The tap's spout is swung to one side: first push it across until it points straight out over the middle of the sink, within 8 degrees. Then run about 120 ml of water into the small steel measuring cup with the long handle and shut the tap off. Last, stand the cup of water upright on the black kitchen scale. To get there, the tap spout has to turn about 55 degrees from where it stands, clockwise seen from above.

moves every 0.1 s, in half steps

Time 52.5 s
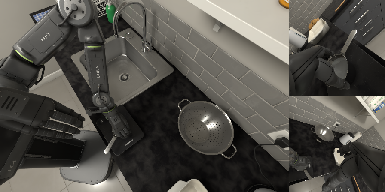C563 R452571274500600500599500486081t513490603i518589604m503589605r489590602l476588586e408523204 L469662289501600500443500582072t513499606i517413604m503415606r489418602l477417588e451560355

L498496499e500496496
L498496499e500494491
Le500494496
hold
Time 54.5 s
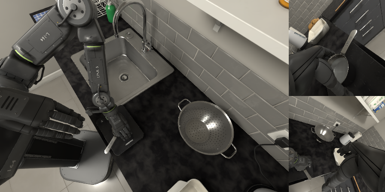C563 R452571274500600500599500486081t513490603i518589604m503589605r489590602l476588586e408523204 L469662289501600500443500582080t514519599i518403601m503402601r489402597l476406581e451559354

L498490499t499500500i500498498l500499499
L498472499e485480503
L498450499e472460505
L500426496e458440502
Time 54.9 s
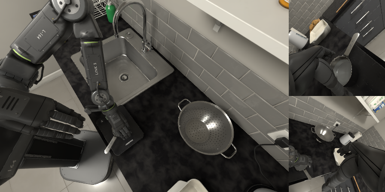C563 R452571274500600500599500486081t513490603i518589604m503589605r489590602l476588586e408523204 L469658289501600500443500582080t513518599i517404601m503402601r489402597l477407582e448556355

L506410494e448424491
L517402491e443420484
L522408489e448434487
L520426488e461454492
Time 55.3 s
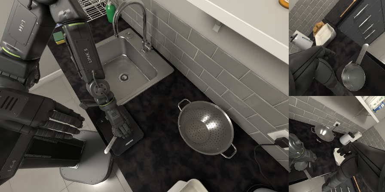C563 R452571274500600500599500486081t513490603i518589604m503589605r489590602l476588586e408524204 L472640288501600500443500582080t513518599i517404601m503402601r489402597l477407582e439543354

L514448492e474474497
L507472495e487488499
Le496496500
hold
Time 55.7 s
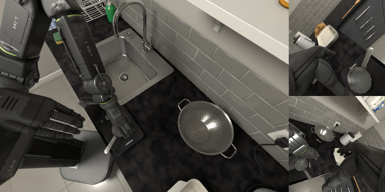C563 R452571274500600500599500486081t513490603i518589604m503589605r489590602l476588586e408523204 L474635287501600500443500582080t513518599i517404601m503402601r489402597l477407582e435540354

hold
hold
hold
L497500498
